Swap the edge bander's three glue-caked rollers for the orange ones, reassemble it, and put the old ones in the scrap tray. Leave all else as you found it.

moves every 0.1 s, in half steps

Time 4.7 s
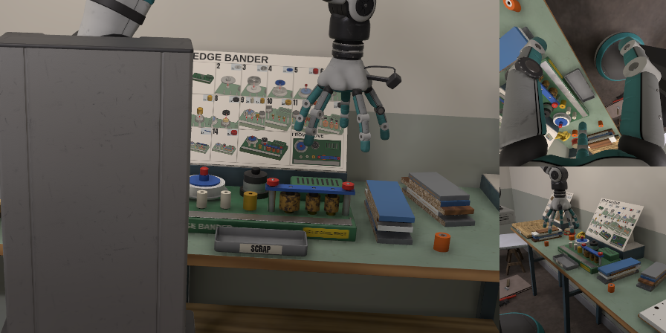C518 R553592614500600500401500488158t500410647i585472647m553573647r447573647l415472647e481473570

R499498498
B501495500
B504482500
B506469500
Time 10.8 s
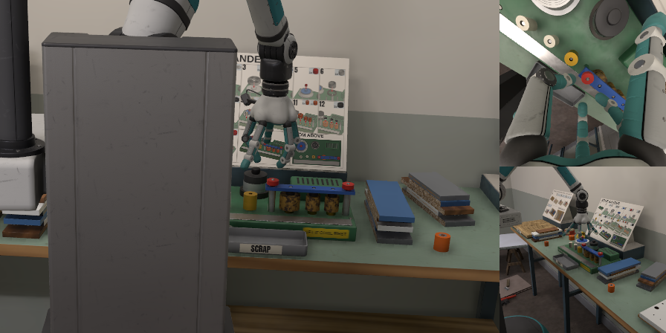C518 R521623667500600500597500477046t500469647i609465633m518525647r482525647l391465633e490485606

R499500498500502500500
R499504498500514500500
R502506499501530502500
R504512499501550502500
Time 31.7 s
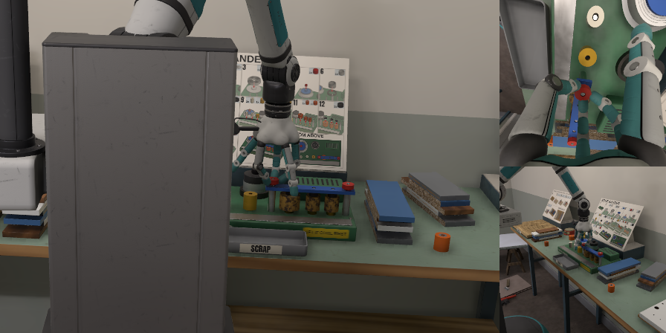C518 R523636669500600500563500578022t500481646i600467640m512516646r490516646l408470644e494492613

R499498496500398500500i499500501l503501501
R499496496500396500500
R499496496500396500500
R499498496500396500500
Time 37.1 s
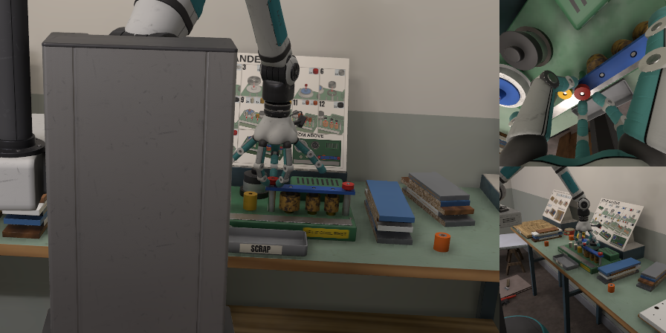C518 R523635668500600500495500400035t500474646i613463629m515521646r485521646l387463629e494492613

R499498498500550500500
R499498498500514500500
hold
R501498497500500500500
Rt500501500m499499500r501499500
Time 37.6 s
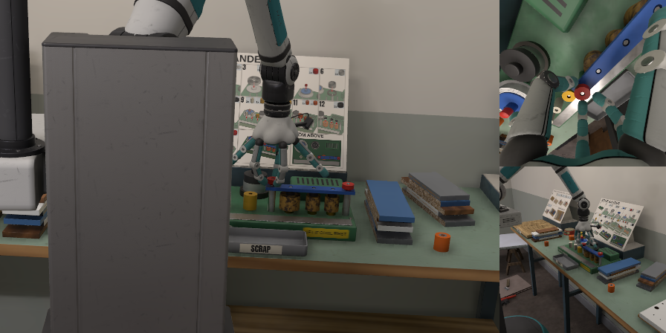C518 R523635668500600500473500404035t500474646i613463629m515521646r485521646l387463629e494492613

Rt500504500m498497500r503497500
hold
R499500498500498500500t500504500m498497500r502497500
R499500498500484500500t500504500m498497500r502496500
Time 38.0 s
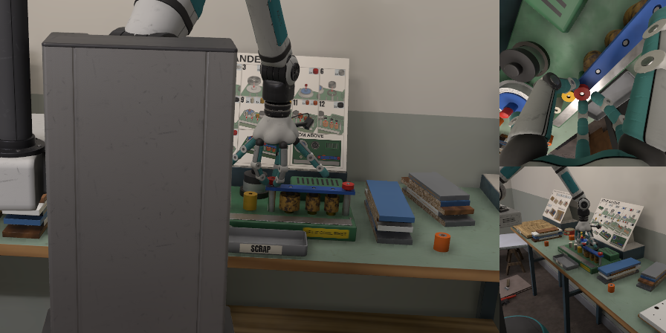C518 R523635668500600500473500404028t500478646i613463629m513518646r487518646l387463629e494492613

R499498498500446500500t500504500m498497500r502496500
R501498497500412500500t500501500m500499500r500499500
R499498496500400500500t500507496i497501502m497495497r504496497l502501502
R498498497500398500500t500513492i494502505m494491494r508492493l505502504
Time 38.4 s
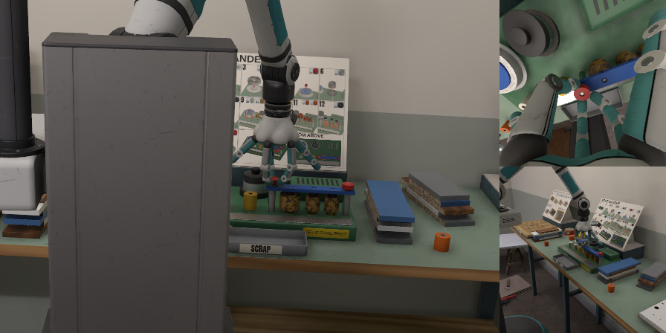C518 R523635668500600500530500405025t500479647i612464630m512516646r487516647l388463630e494492613

R498498497500396500500t500515491i494502505m492490493r509490493l506502505
R499498496500396500500t500515491i494502505m492490493l506502505
R499496496500396500500t500515492i494502505l506502505
R499496496500396500500i494502505r507490494l506502505
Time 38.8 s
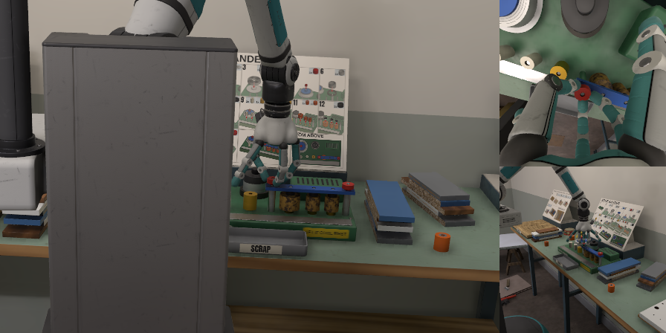C518 R523635669501600500589500455022t500481646i605466636m512515645r489515646l394466635e494492612

R499496496498398501500i494502504l506502504
R499496496498398501500i494502504l506502504
R499496496500396500500i493502504m491490494l506502504
R499496496500396500500i493502504l507502504
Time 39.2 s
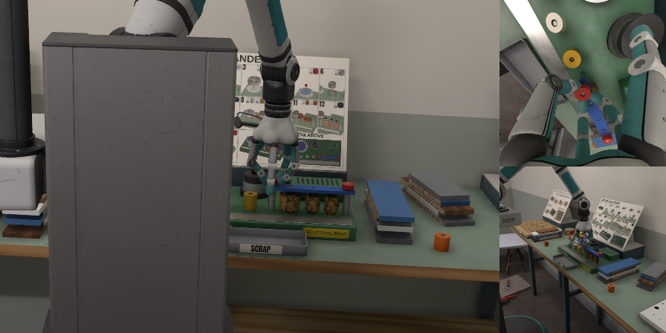C518 R523635669500600500595500532022t500481646i598468640m512515646r489516646l402468640e494492612

R499496496500396500500t500514492i493502504
R501496497500396500500
R501496497500398500500i496501502m491489493r507489493l503501502
R501496497500398500500i497501501l503501502
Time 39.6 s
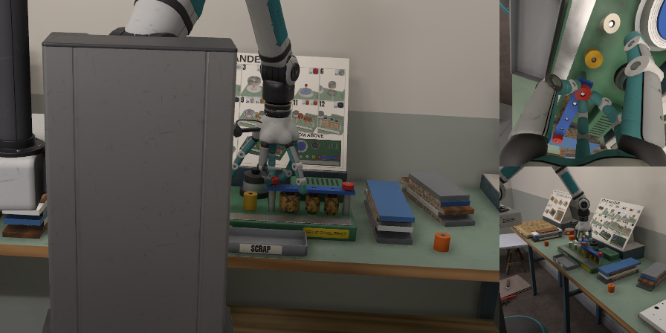C518 R523635669500600500543500590022t500481645i592470644m512516646r489516646l407470643e494492612

R501496497500396500500
R501496497500396500500r508489493l501500500
R501496497499398498500
R501496497499398498500
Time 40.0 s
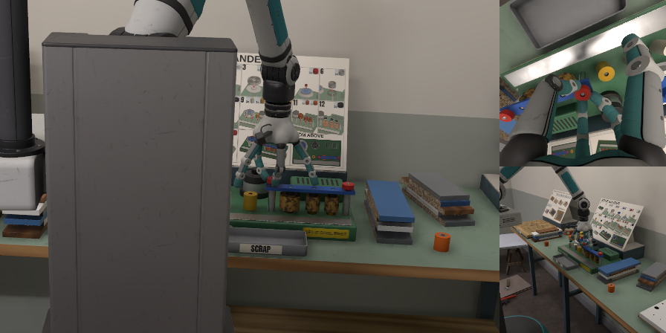C518 R523635669500600500466500594022t500482645i589471645m511516646r488516646l409470645e494492612

R501496497500396500500t500513493r509489493l501501500
R501496497500396500500
R501496497500396500500
R501496497500396500500
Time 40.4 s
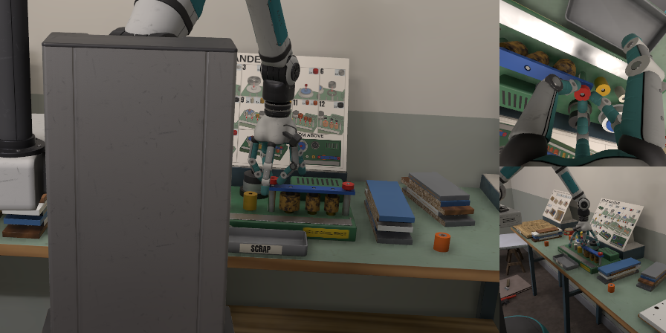C518 R523635668500600500413500550022t500481646i589471645m511516646r488516646l410471645e494492612

R501498497502398499500
R501498497502398499500
R501496497500396500500
R499496498499396498500
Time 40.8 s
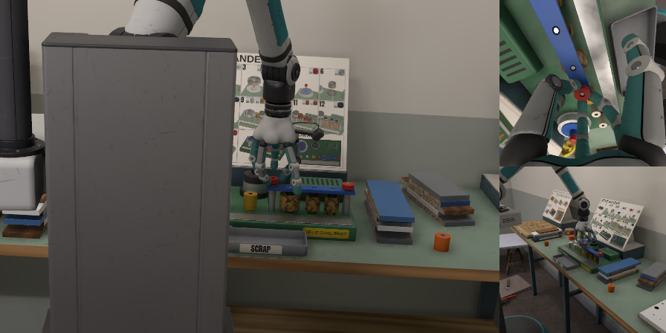C518 R523635668500600500407500464022t500481646i589471645m511516646r488515646l410471645e494492612

R499496498500400500500
R499496498500432500500
R499498498502474499500
hold
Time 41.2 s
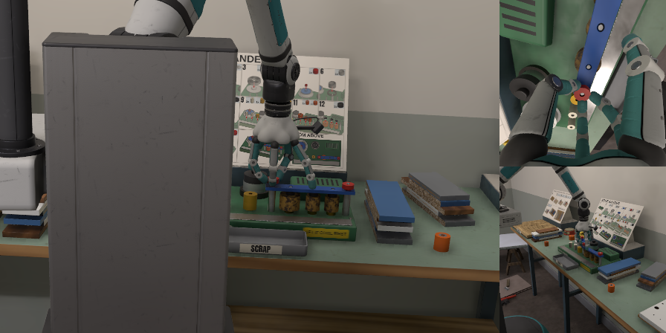C518 R523635668500600500436500423022t500481646i589471645m511515646r488515646l410471645e494492612

R501496497500500500500
hold
Rt500512494m494492495r509491494
Rt500505498m497496498r504496498
Rt500499500m500501500r499500500
R499498498500502500500
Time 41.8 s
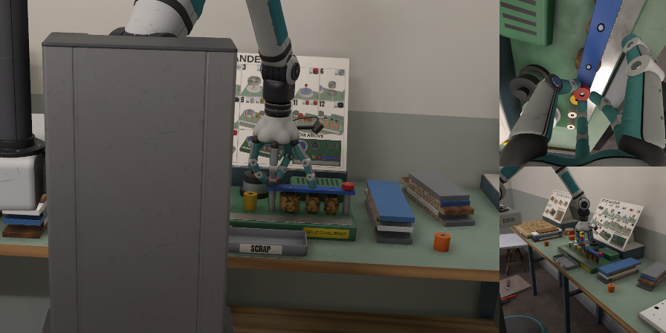C518 R523635668500600500436500423024t500480646i589471645m511516646r487516647l410471645e494492612

R499498498500504500500m501501500r500501500
R499498498500536500500t500500499r500501499
R499498498500576500500t500498499m501502499r499502499
R499498498500596500500t500496499m502503499r497503499
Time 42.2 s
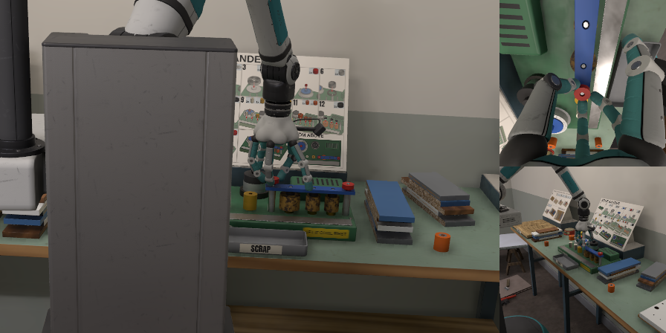C518 R523635668500600500416500445027t500479646i589471645m512517646r487517646l410471645e494492612

R501498497500600500500t500496500r497503500
R501498497500602500500i508497496m502502501r498502501l492497496
R499498498500602500500t500499501i513496492m502502501l487496492
R499498498500600500500t500499501i513496492r500501501l487496492
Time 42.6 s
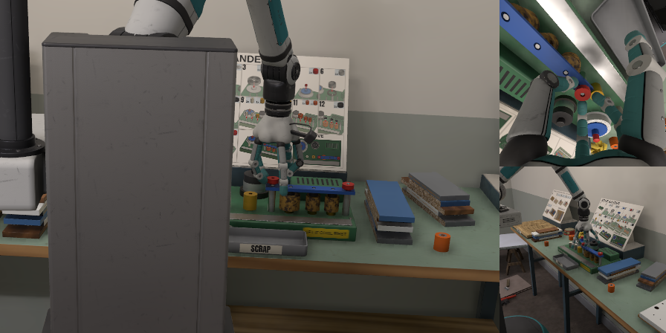C518 R523635668500600500401500510034t500475646i593470643m514520646r484520646l407470643e494492612

R499498498500600500500i513496491l487496491
R499500498500600500500i509497493l491497493
R499500498500600500500i507498494l493497494
R501498497500602500500i506498496l494498495
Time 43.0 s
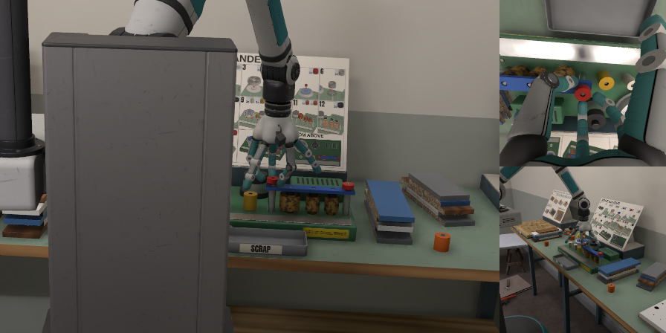C518 R523635669500600500444500583036t500474647i608465633m515521646r484521647l392465633e494492613

R501498497500602500500i505498496l495498496
R498498497500600500500l498499498
R499498498500600500500l499499499
R499498498500600500500
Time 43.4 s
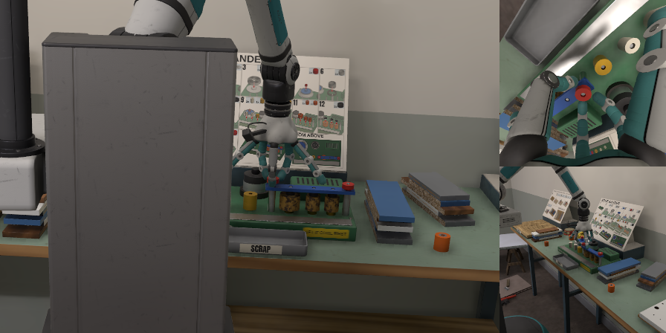C518 R523635668500600500518500598036t500474647i612463629m515521646r484521647l388463630e494492612

R501498497500602500500
R501498497500602500500
R499498498502600499500
R499498498502600499500
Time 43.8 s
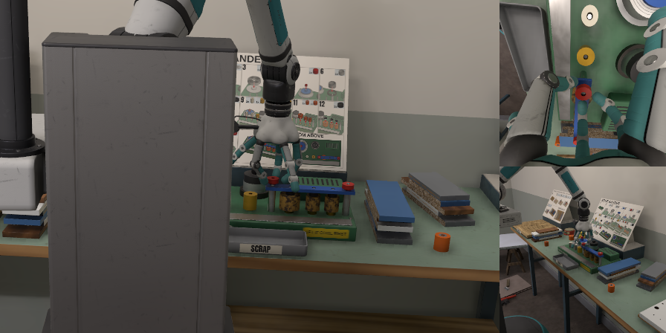C518 R523635668500600500582500557036t500474647i613463629m515521646r484521647l387463629e494492612

R499498498500594500500
R501498497500558500500
hold
hold
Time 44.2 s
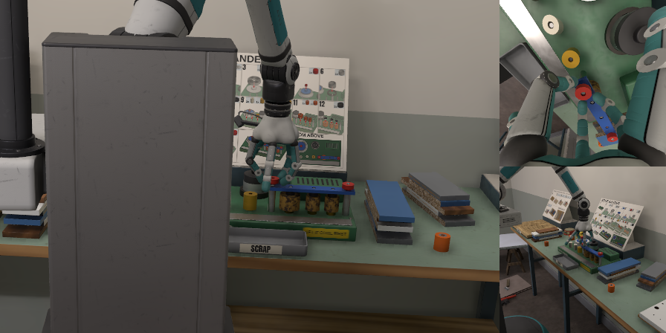C518 R523635668500600500599500515036t500474647i613463629m515521646r484521647l387463629e494492612

R499498498
Rt500502500m499499500r502498500
Rt500505500m498497500r504496500
R499498498501500502500r504496500
Rt500505500m497496500r504495499
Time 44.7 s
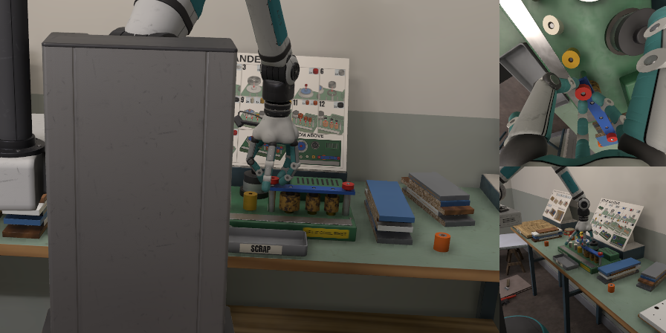C518 R523635668500600500599500516029t500478647i613463629m514519646r487518647l387463629e494492612

R501498497500492500500t500505500m497496500
R501498497500456500500r500499500
R499498498500418500500t500503498m499498499r502497499l500501501
R499498498500402500500t500509495i496502504m496493496r506493496l504502504
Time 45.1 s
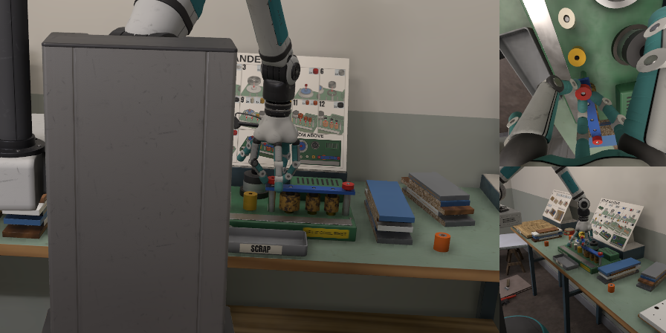C518 R523635668500600500588500547025t500480647i613463629m512518647r488516647l387463629e494492612

R499498498500400500500t500514491i494502505m493489493r509488492l506502505
R499498498500398500500t500515491i494502505m493488492r510488491l506502505
R499498498502398499500t500515492i494502505m493488493r510488492l506502505
R499496498502400499500i494502505l506502505
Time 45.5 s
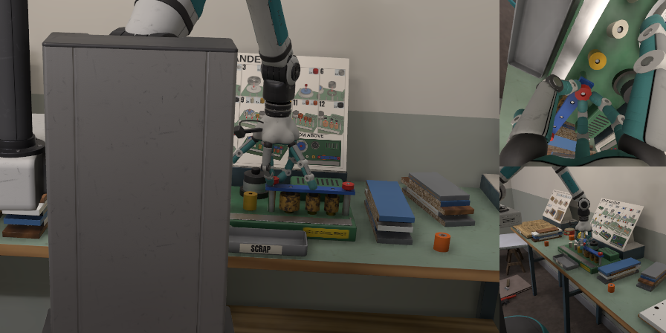C518 R523635669500600500530500595022t500482646i607465634m511516646r489515646l393465634e494492612

R499496498500400500500t500515492i494502505l506502505
R499498498500398500500i494502504l506502504
R498498497500398500500i494502504l506502504
R498496497500400500500i494502504l507502504
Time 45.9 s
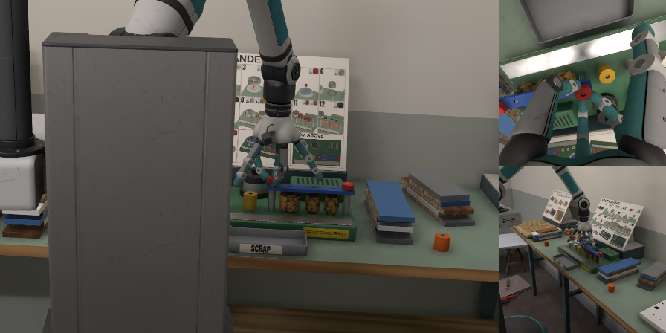C518 R523635669500600500454500589022t500482646i599468640m511517646r489515646l401468640e494492612

R498496497500400500500i493502504l507502504
R498496497500398500500
R498496497502398499500m494488493l505502503
R498496497502400499500i497501502l504501502
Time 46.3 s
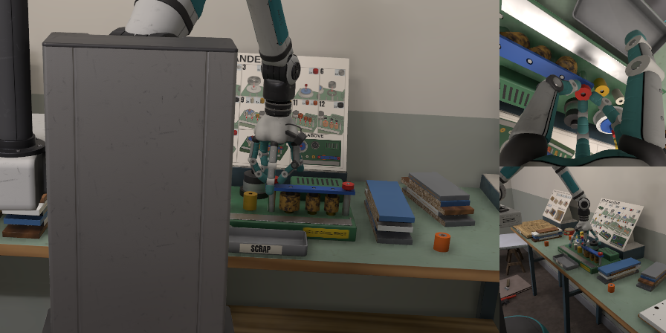C518 R523635669500600500405500531022t500482646i593470643m511516646r489516646l407470644e494492612

R499496496500400500500
R499496496499398498500
R499496496499398498500
R498496497500400500500i500500499l501501500
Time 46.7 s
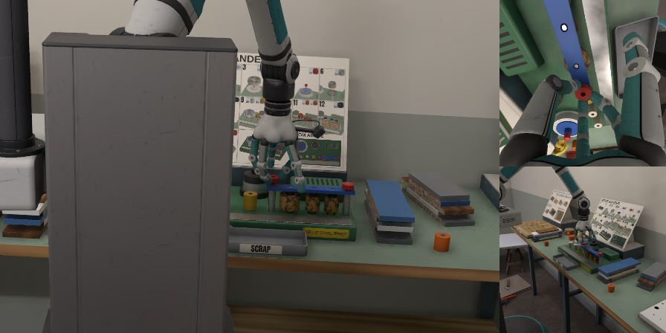C518 R523634669500600500411500455022t500482646i591470645m511516646r489515646l410470645e493492612

R499494496500412500500
R499480496500450500500
R499470496i498501501
R501478497
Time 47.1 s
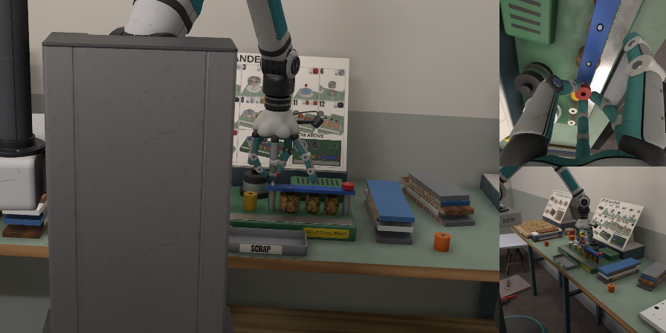C518 R523631668500600500436500423022t500481646i591470644m512516646r490515646l411471645e493490610

hold
R500498500
hold
R499494498500504500500m492490493r507487492
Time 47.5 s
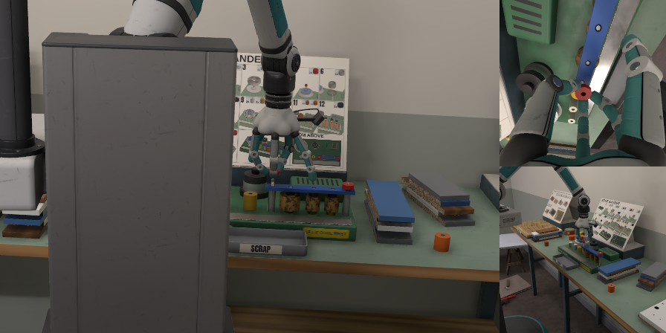C518 R523630668500600500436500423022t500481646i589471645m512516646r490516646l411471645e493489610

R502486499500518500500
R506478506500536500500
R516474521500562500500
R526474533500582500500
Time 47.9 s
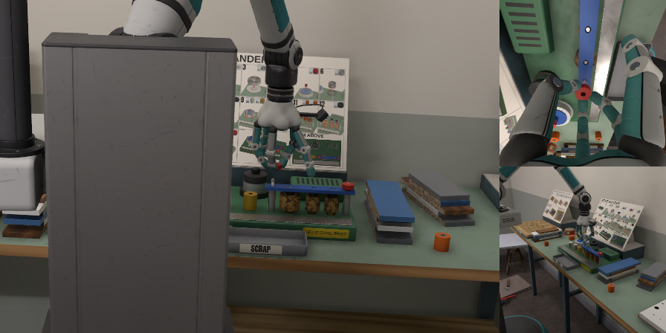C518 R524627670500600500421500438022t500481646i589471645m512516646r489515646l411471645e492489609

R535484542500594500500
R541494547500602500500
R542502549500604500500
R539508549502604499500
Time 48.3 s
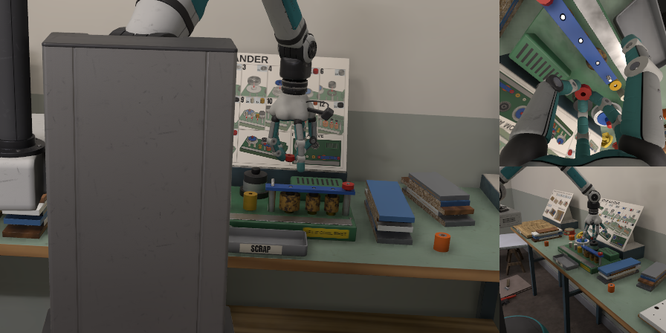C518 R533625681500600500402500517022t500481646i589471645m511516645r489515646l411471645e496495614

R538516547502602499500
R536524544502602499500
R530536538502604499500
R523546528500600500500
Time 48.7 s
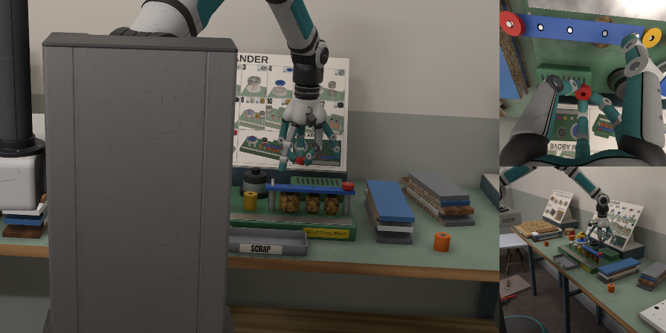C518 R541631692500600500443500582022t500481646i589471645m511516645r489515646l411471645e501506621

R513546516500588500500
R506540506502566499500
R500528500502534499500
R499520498
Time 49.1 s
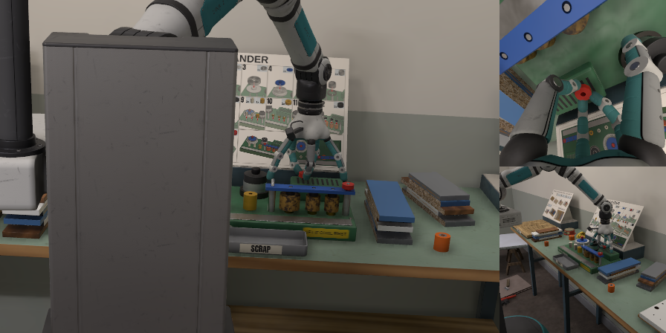C518 R543639694500600500488500599022t500481646i589471645m511516645r489515646l411471645e503514624

R499510498
R498506497502500499500
hold
R499498498
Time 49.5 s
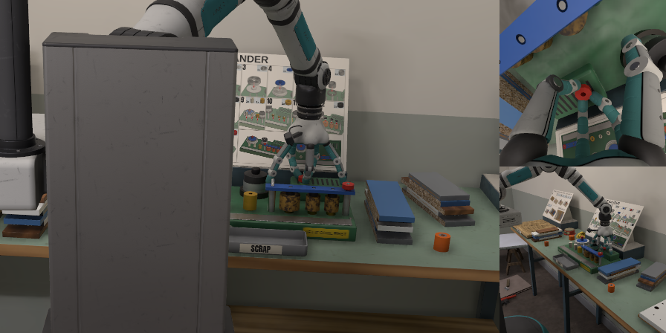C518 R543642694500600500490500600022t500481646i589471645m511516645r489515646l411471645e503515625

hold
hold
Rt500511494m495493496r505492495
Rt500503499m499498499r501498499
Rt500499500m500501500r500501500
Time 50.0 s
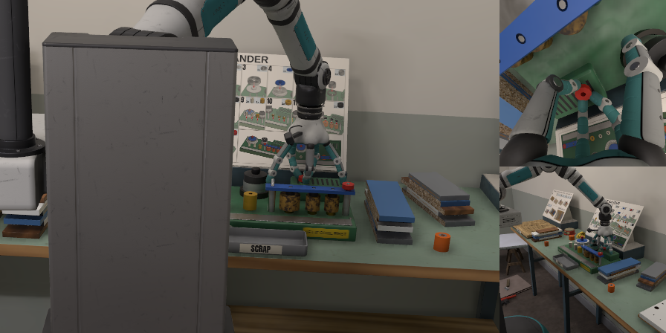C518 R543642694500600500490500599023t500481646i589471645m512516646r489516646l411471645e504515625

hold
Rt500499500m500501500r500501500
R499496498m501500500r499500500
R499492498t500496499m502503499r498503499
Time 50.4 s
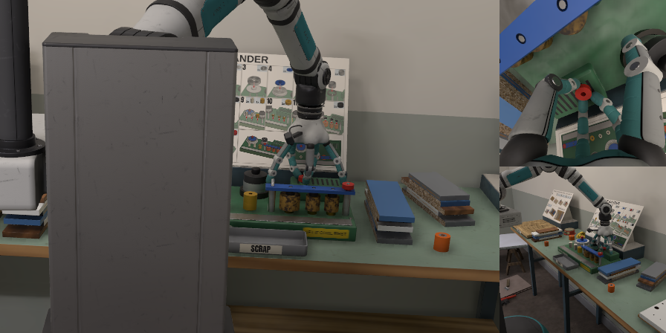C518 R543642694500600500490500599026t500479647i589471645m512518646r488517647l411471645e503515625

R498488497t500491500i510497495m505506500r495507500l490497495
R498480497i513496492r495506500l487496492
R501472497500506500500t500495500i516495489m503504501l484494490
R506466494500534500500t500499500i513496491l485495489
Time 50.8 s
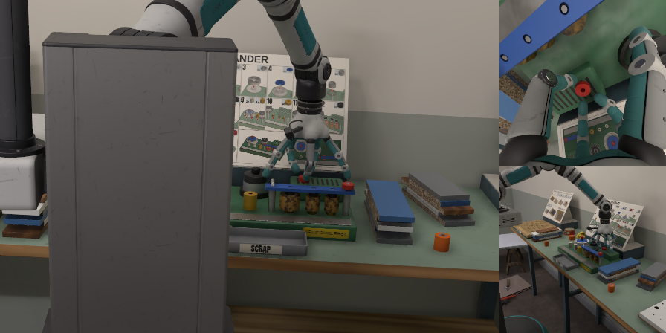C518 R543638694500600500492500600041t500471647i600468639m517523646r484523647l400468639e503513624

R508464487501564502500i510497493l489496492
R515464478501586502500l493498494
R520466472500598500500i505498496
R524466470500602500500
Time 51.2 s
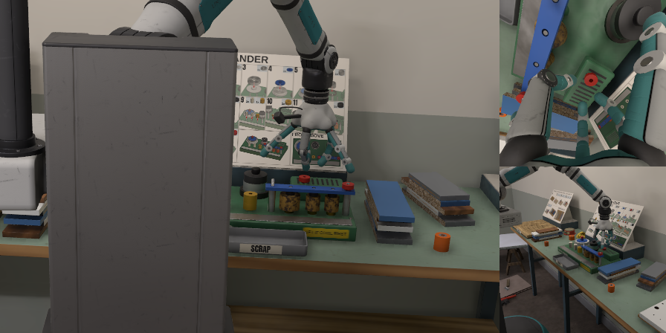C518 R547631690500600501551499586042t500471647i610465632m517523646r483523647l389464630e504507620

R525468469498602501500l499499499
R527470468498602501500
R526472466500602500500
R526472466500602500500
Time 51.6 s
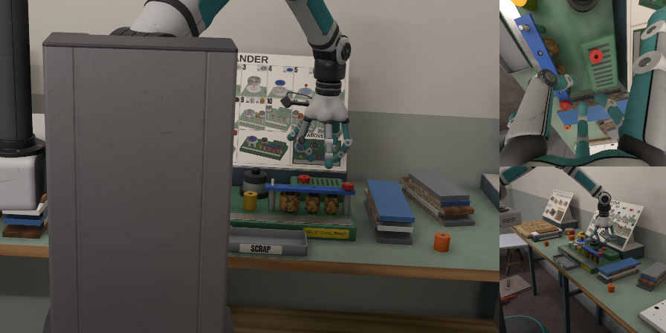C518 R553624684500600500597500524042t500471647i613463629m517523646r483523647l388463629e505502615

R526472466500602500500
R529474467500602500500
R527478465500602500500
R529484464500602500500
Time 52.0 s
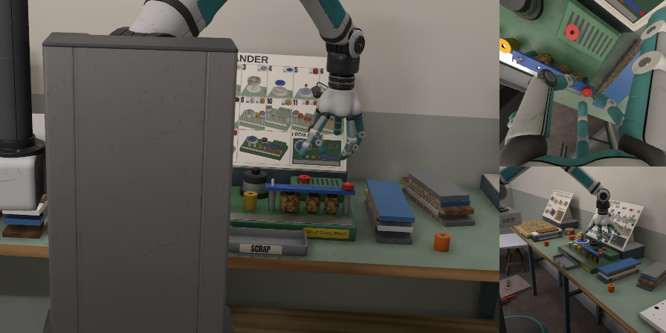C518 R559619677500600500586500448042t500471647i613463629m517523646r483523647l388463629e507499610

R529494464500602500500
R526510466500602500500
R520526472500602500500
R514538481500602500500
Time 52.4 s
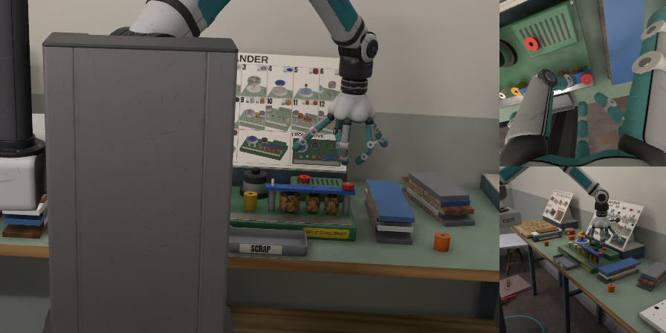C518 R565621670500600500524501403042t500471647i613463629m517523646r483523647l388463629e510499608

R507542488500600500500
R502540492500592500500
R501538494500578500500
R499534496499546498500
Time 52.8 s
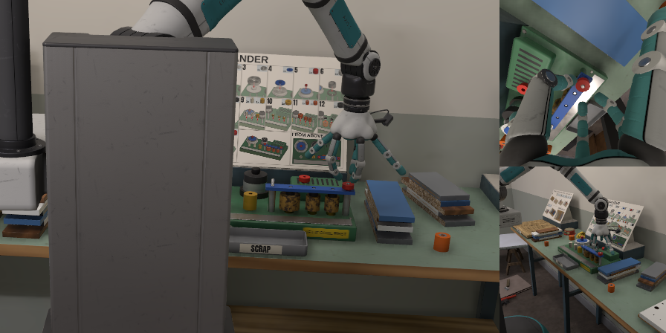C518 R567631668499600500456500410042t500471647i613463629m517523646r483523647l388463629e514504610

R498530497499516498500
R497518499
R499508498
hold
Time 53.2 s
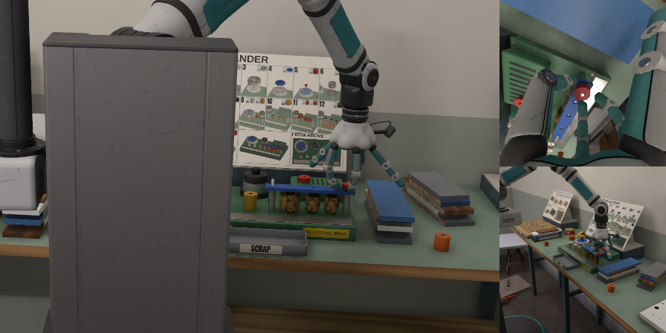C518 R567636668500600500449500414042t500471647i613463629m517523646r483523647l388463629e515507611

R499498498
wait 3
Rt500502500m499499500r501499500
R498498497t500505500m497496500r503496500
Rt500508500m495494500r505493500
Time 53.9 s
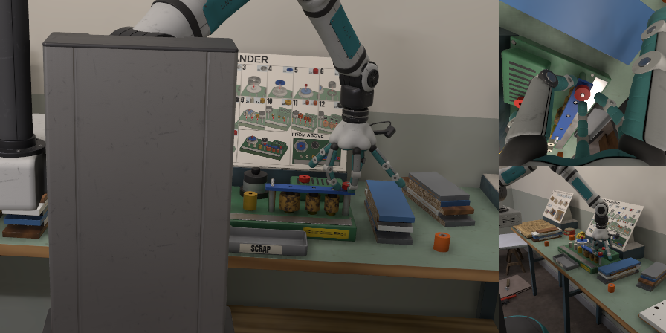C518 R567636668500600500449500414039t500473647i613463629m516523646r484522647l388463629e515507611

R498498497503498501500t500505500m494492500
Rt500505500m497496500
R499496498500498500500t500505500m497496500r503496500
R497496499499488498500t500506498m498497498r503496498l501501501
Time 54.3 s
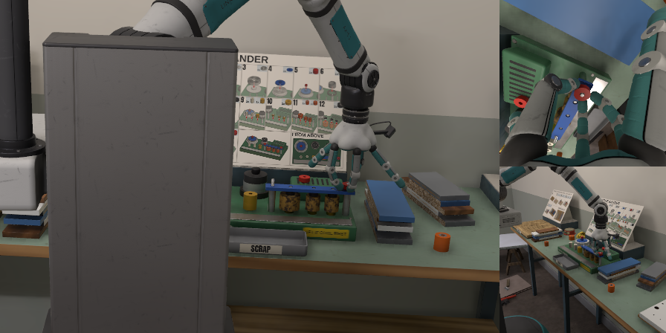C518 R567636668500600501451500413026t500479647i613463629m512517647r487517647l388463629e515507611

R496498498500476500500t500511494i497501503m495492495r507491494l506502505
R498498497500458500500t500515491i493502506m492488492r509487491
R499498498500440500500i493502506r509489492l506502505
R499496498500422500500t500516491i493502506r510489492l506502505
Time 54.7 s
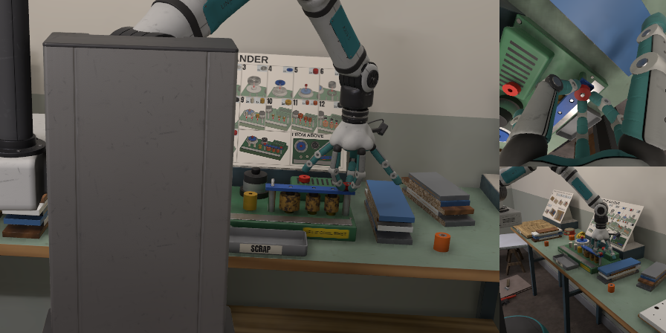C518 R567636668500600500480500402022t500481646i607465634m511516646r488515646l393465634e515507611

R499496498500408500500t500515492i494502505l506502505
R499496498502400499500i494502505r510489493l506502504
R498496497502400499500l506502504
R498496497500400500500l506502504
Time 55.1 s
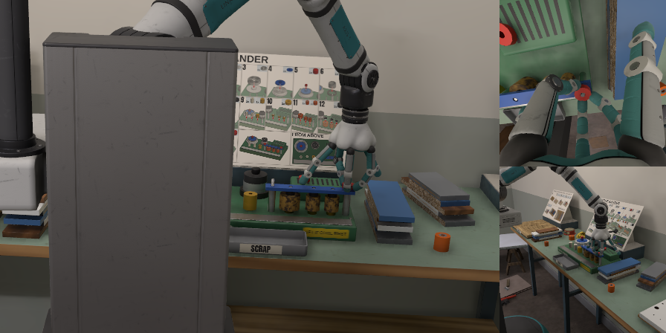C518 R567636668500600501551501414022t500481646i601467639m511516646r488515646l400467639e515506611

R499496498500400500500l507502504
R499496498500400500500m492489493l507502504
R498496497502400499500
R499496498502400499500l505502502
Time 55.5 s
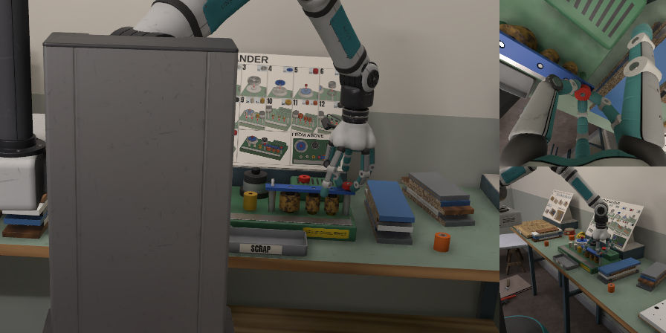C518 R567636668500600501597500474022t500481646i600467640m511516646r488515646l407469643e515506611

R499496498500400500500
R498496497499400498500
R498496497499400498500
R498496497500402500500
